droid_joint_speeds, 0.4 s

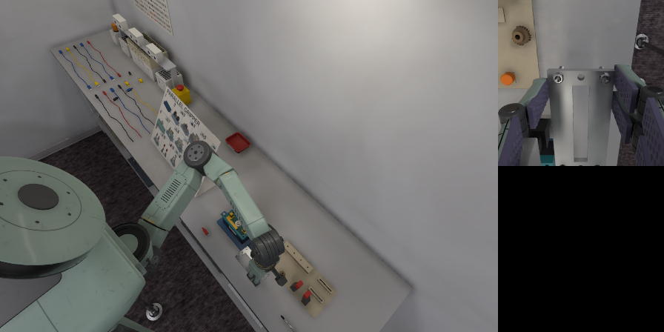R joints -17 109 78 122 68 90 -12, 481 -289 120, 0 0 -100, -99 10 0, 57. Torso joints 612. Base. Camera 232 -424 1094, 45 39 -81, 68 -73 3

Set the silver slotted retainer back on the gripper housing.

[-0.42, -0.02, -0.24, 0.02, -0.12, 0.19, 0.32, 0.60, 0.000, 0.000, 0.000, 0.000]
